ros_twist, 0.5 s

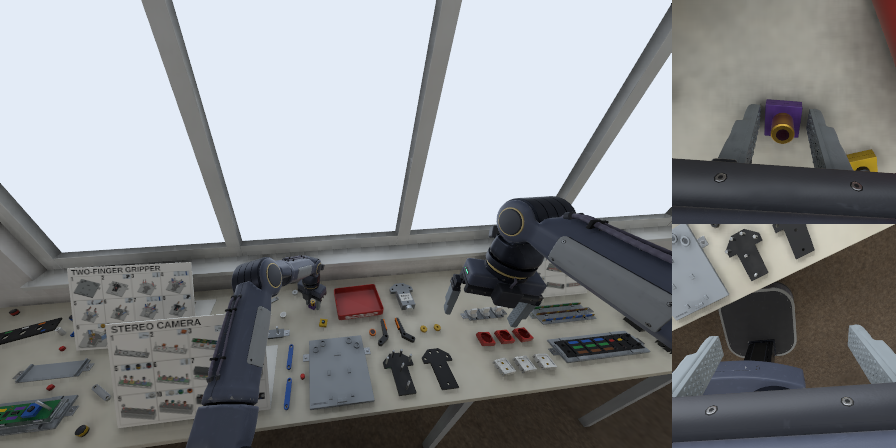R 400 -197 428, 0 0 -100, 0 -100 0, 110. L 629 260 15, 0 0 -100, -26 -97 0, 40. Base. Camera 60 21 830, 81 20 -55, 24 -97 0

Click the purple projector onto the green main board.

right_twist: {linear: {x: 0.000, y: 0.000, z: 0.000}, angular: {x: 0.00, y: 0.00, z: 0.00}}
right_gripper: {position: 0.110}
left_twist: {linear: {x: 0.000, y: 0.000, z: 0.013}, angular: {x: 0.00, y: 0.00, z: 0.00}}
left_gripper: {position: 0.000}
cmd_vel: {linear: {x: 0.000, y: 0.000}, angular: {z: 0.000}}
